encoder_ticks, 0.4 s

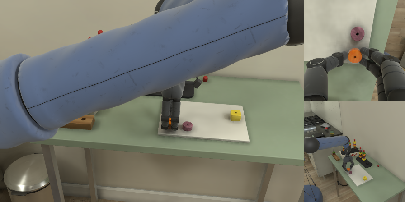R joints -8 111 -4 120 -70 12 -52, 509 -624 36, -2 1 -100, -100 9 2, 28, tips 0 -27 176, 15 24 178, -15 23 178. Torso joints 605. Base. Camera -336 -565 674, 83 0 -56, 1 -100 1
1960,3309,1998,3414,1254,2189,1457,28,0,-27,176,15,24,178,-15,23,178,605,0,0,2048

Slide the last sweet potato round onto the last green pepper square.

1997,3396,2023,3443,1262,2283,1504,13,0,-15,173,15,15,175,-15,16,175,605,0,0,2048
